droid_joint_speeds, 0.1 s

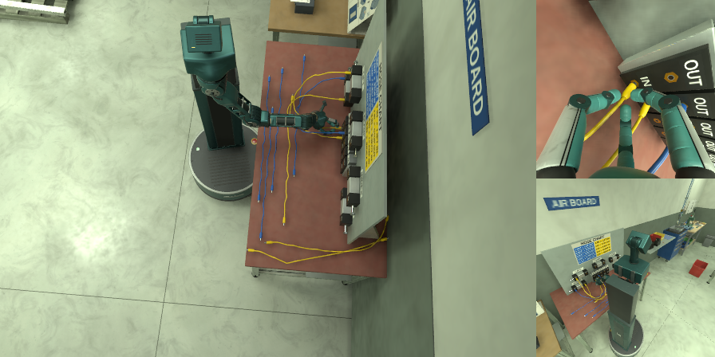R joints -77 22 73 36 -67 39, 155 587 51, 20 78 -59, 91 7 40, 18, tips 0 -18 152, 15 9 152, -15 9 153. Torso joints 718. Base. Camera 1028 38 2122, -29 7 -95, 15 99 3

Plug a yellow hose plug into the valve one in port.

[-0.04, -0.17, 0.15, -0.03, 0.23, -0.14, 0.88, 0.000, 0.000, 0.000, 0.000, 0.000, 0.000, 0.000, 0.000, 0.000, 0.000, 0.000, 0.000, 0.00]
